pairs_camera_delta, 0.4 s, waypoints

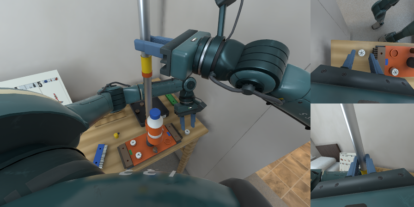R -22 -130 278, -83 -38 41, 56 -60 58, 21. L 156 107 617, 12 92 38, -95 22 -21, 41. Base. Head 32 46. Camera 567, 0 -70 -72

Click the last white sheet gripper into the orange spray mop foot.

R: position x=+0 y=+1 z=+2 rotation rx=-0.2 ry=+0.2 rz=+0.0 grip=-21 | L: position x=+2 y=+9 z=+6 rotation rx=+0.1 ry=-0.3 rz=-0.4 grip=-4 | base forward=+0 left=+0 turn_left=+0.0
